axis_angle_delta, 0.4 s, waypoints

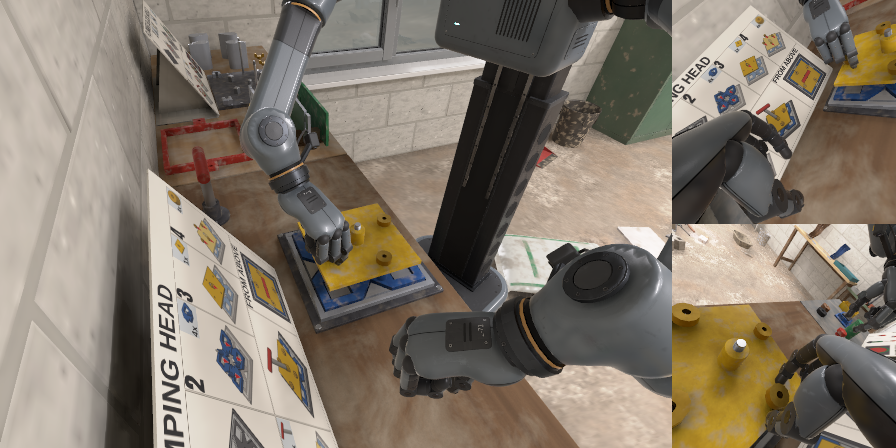R 616 61 859, 0 0 -100, -10 99 0, 18, tips 17 22 123, 26 70 125, 6 43 74, -13 41 65. L 686 327 914, 0 0 -100, -57 82 0, 24, tips 17 -19 124, 26 -74 125, 6 -44 75, -13 -41 66. Camera 906 402 1324, -51 -55 -66, -75 66 2

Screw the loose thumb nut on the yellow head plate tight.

right position: 0.0 0.1 0.1; rotation: 0.00 0.00 1.00 9.5; gripper: 1.8; thumb: -0.1 0.0 0.0; index: 0.0 0.0 0.0; middle: 0.0 0.0 0.0; ring: 0.0 0.0 0.1
left position: 0.0 0.1 0.1; gripper: 2.4; thumb: 0.0 0.0 0.0; index: 0.0 0.0 0.0; middle: 0.0 0.0 0.0; ring: 0.0 0.0 0.0
